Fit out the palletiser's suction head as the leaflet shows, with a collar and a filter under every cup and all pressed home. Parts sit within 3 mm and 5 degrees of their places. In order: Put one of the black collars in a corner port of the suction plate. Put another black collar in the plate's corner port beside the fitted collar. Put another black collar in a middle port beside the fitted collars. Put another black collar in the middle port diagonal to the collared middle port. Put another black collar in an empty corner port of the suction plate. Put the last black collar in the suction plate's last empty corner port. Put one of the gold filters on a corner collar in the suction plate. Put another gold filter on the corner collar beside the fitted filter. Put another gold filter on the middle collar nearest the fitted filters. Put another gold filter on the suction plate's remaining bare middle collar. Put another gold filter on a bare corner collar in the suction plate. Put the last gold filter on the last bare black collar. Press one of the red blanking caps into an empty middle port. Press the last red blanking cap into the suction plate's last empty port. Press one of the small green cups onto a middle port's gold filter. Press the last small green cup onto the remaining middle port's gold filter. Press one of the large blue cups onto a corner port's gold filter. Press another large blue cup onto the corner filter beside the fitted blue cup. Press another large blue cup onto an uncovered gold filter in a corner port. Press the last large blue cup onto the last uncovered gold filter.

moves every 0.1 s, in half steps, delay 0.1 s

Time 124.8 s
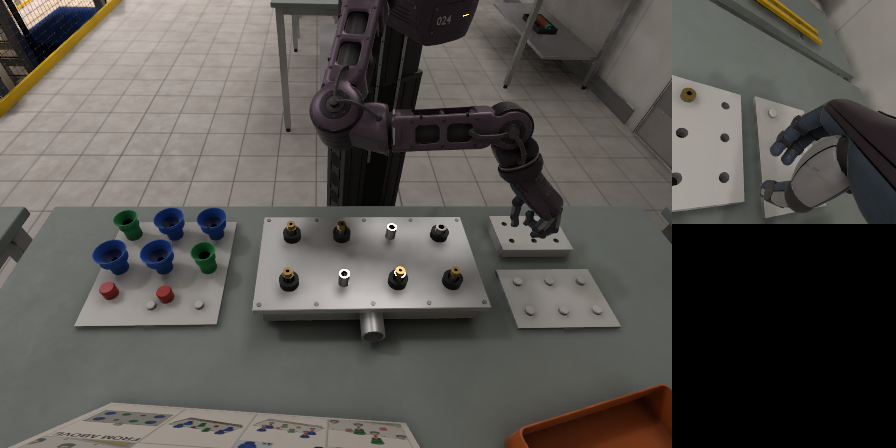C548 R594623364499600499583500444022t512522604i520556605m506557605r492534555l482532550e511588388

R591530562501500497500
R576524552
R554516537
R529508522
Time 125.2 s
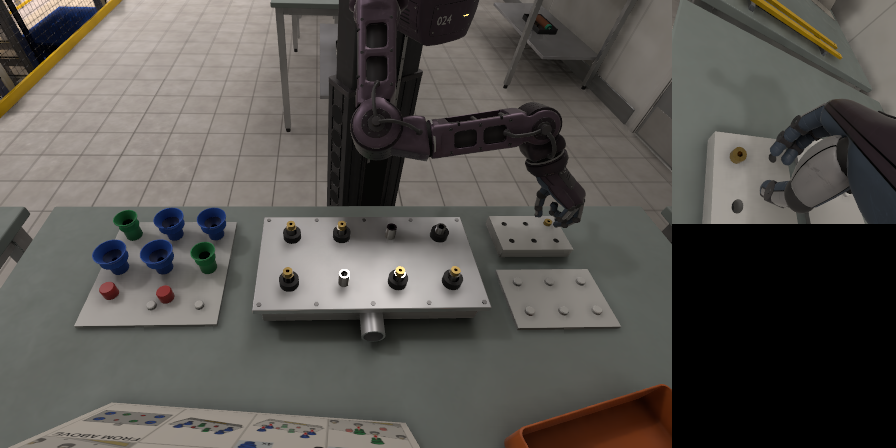C548 R611629375500600499583499444022t512522604i520556605m506557605r492534555l482532550e525594392

hold
hold
hold
R501512506
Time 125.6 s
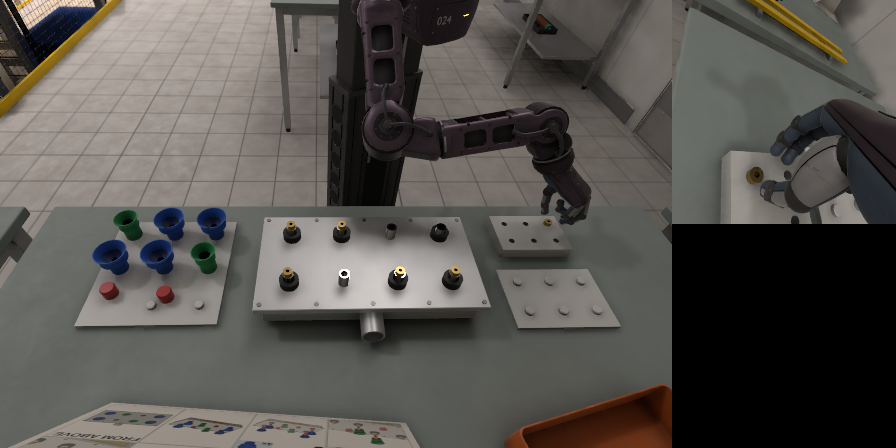C548 R613630377501600499583499444022t512522604i520556605m506557605r492534555l482532550e526595392

R502524510
R503530512
R503528507
R502520505
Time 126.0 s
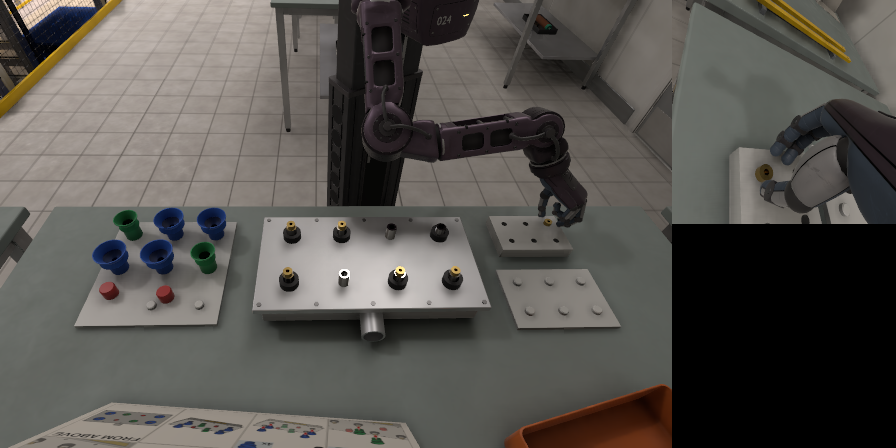C548 R613634378501600499583499444022t512522604i520556605m506557605r492534555l482532550e526597394

hold
hold
Rt501505500i500496500m500495500
hold
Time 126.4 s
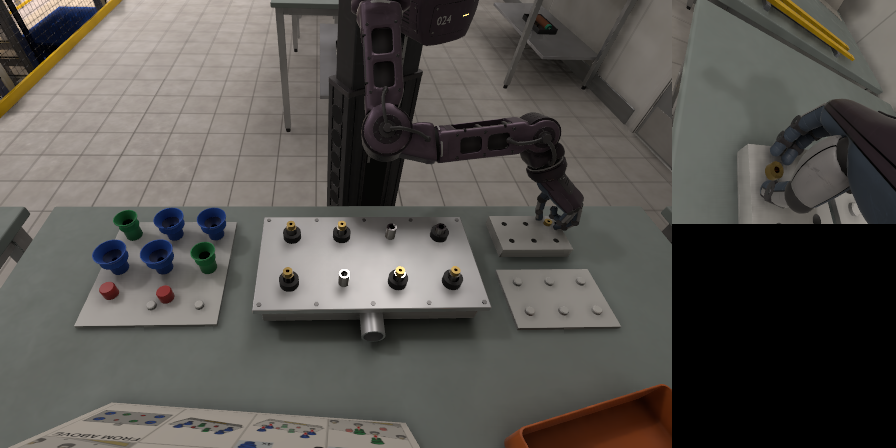C548 R613636378501600499583499444021t512522604i520555605m506556605r492534555l482532550e526597394

Rt501505500i500495500m500495500
Rt500505500i500495500m500495500
Rt500504500i500495500m500495500
Rt500505500i499495500m500494500
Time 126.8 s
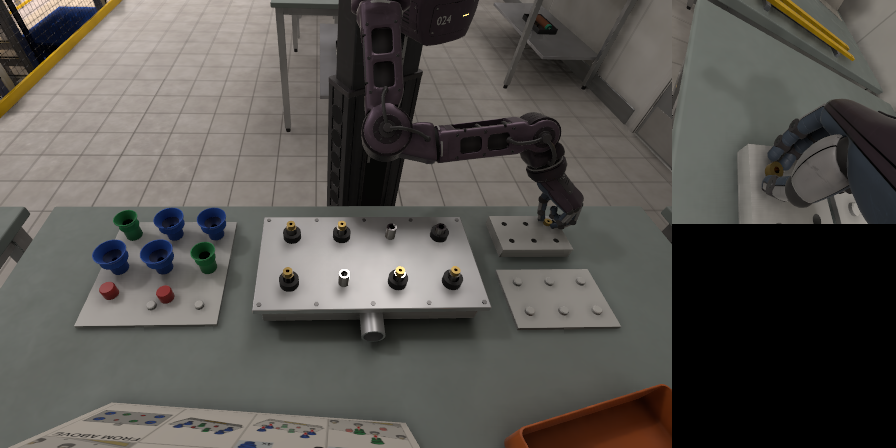C548 R613635378501600499583499444010t513526605i521549605m506550606r492534555l482532550e526597394

Rt500500499i499495500m500500499
Rt500504499i499499500m500498499
Rt501509498i499498499m499496498r500500499l501501499
Rt501512497i499497498m499494498r500500498l501500498
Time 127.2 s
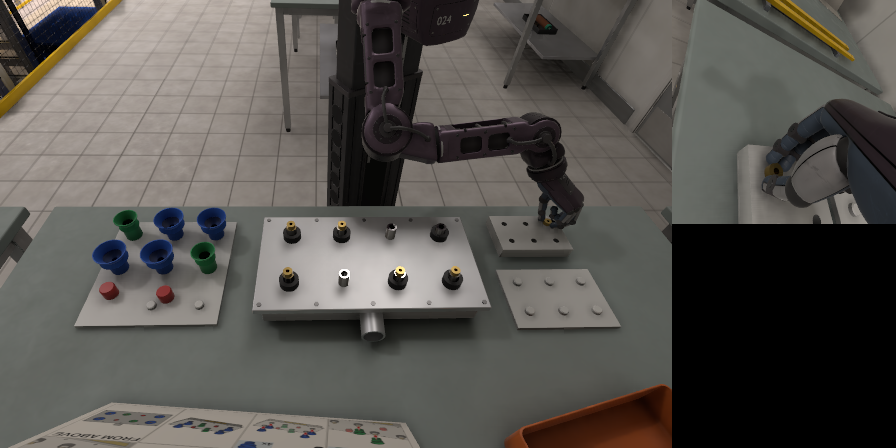C548 R614635378501600499583499444009t512527605i520548606m505549606r492534555l482533550e526597394

Rl501500498
Ri499495498r500500498l501500498
Rr500500498l501500498
Rr500500498l500500498
hold
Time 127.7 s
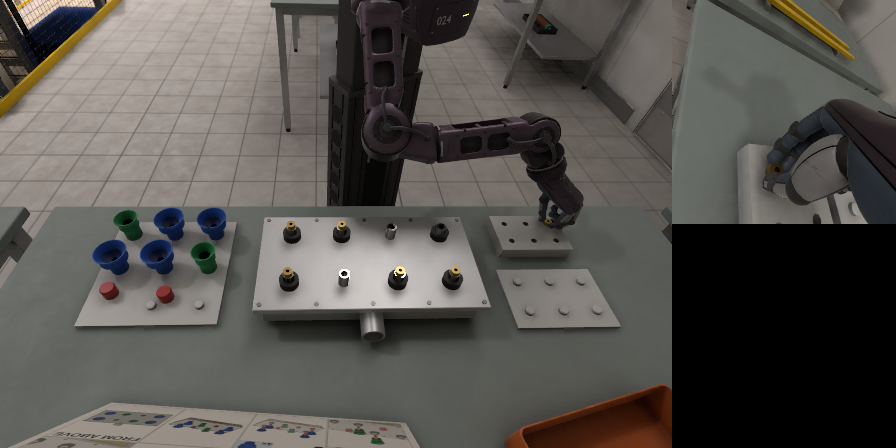C548 R613636378501600499583499444007t513528605i520548605m505549606r492534551l482533546e526597394

Rt500510497r500500498l500500498
R501494502
R501482502
R500468500r500501498l500501499
R498462501
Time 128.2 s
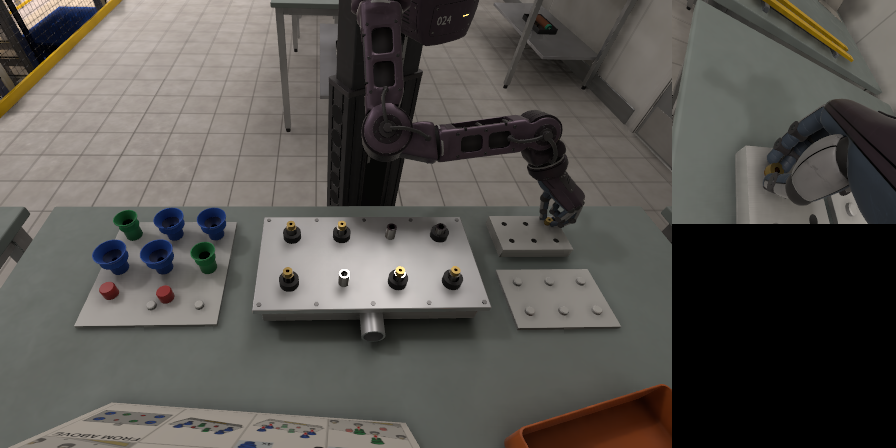C548 R613633378501600499583499444007t512528605i520548605m505549606r492534549l482533544e526596393

R486456498e487476480
R464446492e463458466
R437440482r500501499l500501499e436436454
R415444477503500501500e414430459
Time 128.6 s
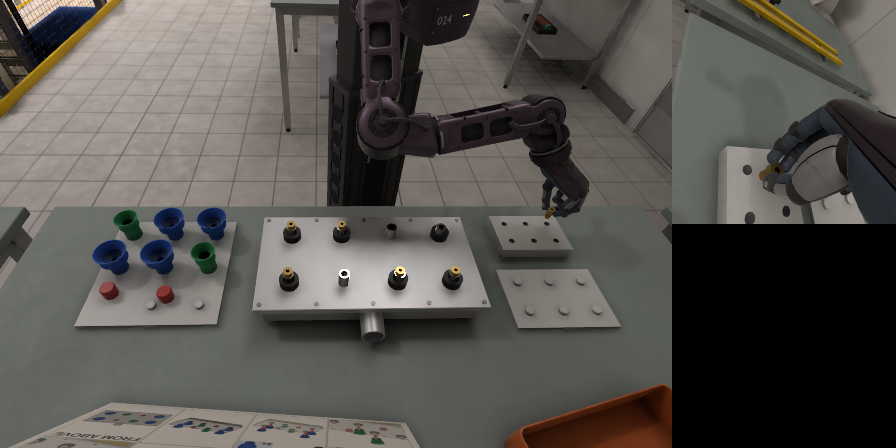C548 R607623376501600499583499444007t512528605i520548605m505549606r492535548l482534544e520589388

R403452473e399436475
R396458472
R391466472
R388470471
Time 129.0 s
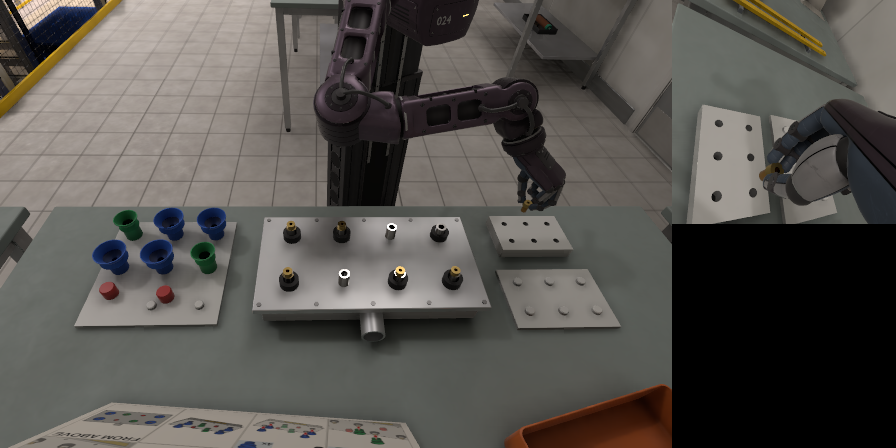C548 R587615371501600500583499444007t512528605i520547605m505549606r492536548l482535543e500578385

R388476471
R388482471
R392490469
R395498470
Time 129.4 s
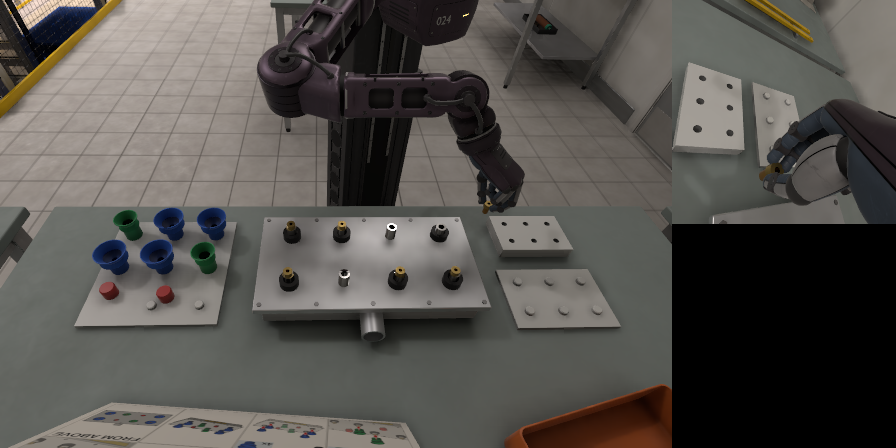C548 R566611365501600500583499444007t512528605i520547605m505549606r492536548l482535543e480567391

R410502475
R433506482
R460506489
R482504495
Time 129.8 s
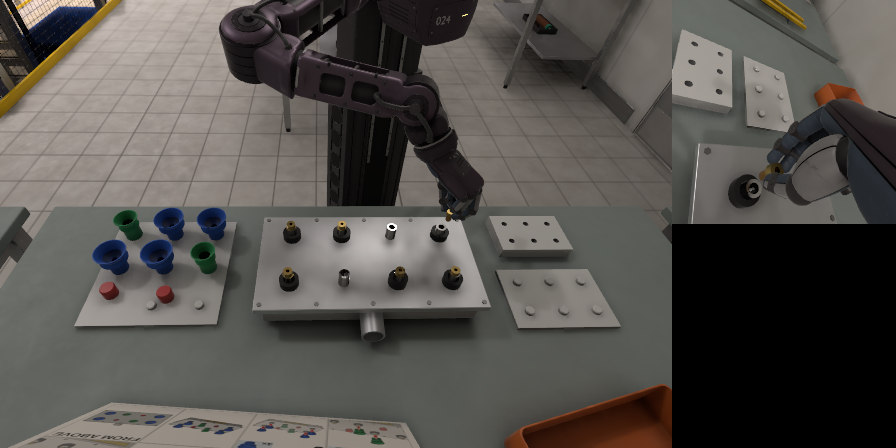C548 R552612361501600500583499444007t512528605i520547605m505549606r492536548l482535543e470559397

hold
hold
hold
R505506506496500502500
R507512510492500501500
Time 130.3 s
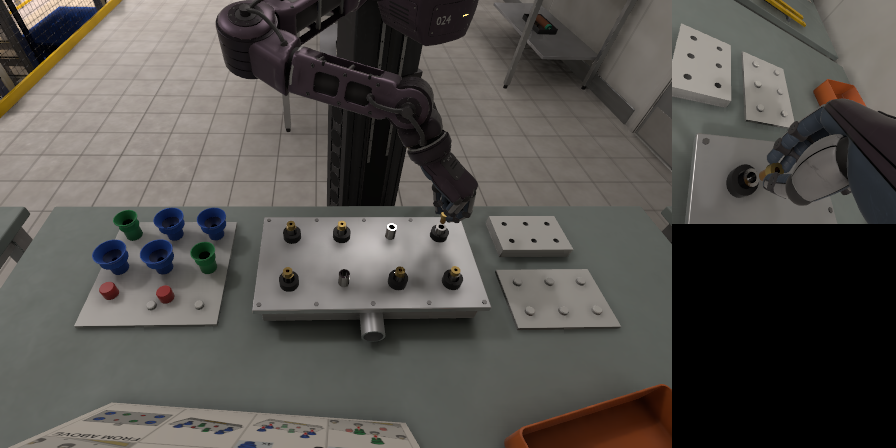C548 R551612360500600500583500444007t512528605i520547605m505549606r492536548l482535543e470559397

R505516511t499510497m500494497
R502518505
R502522504
R503522501
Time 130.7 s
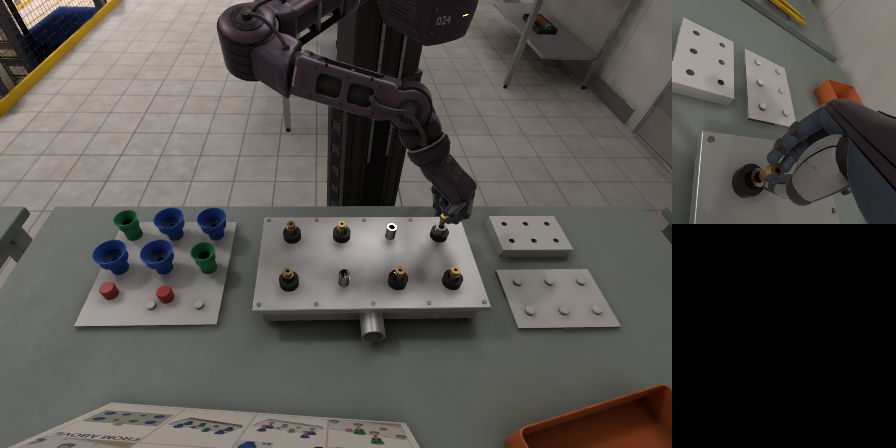C548 R551616361500600497583498444007t511528605i520547605m505549606r492536548l482535543e470560398

R503524501
R501522502
R501514502
hold
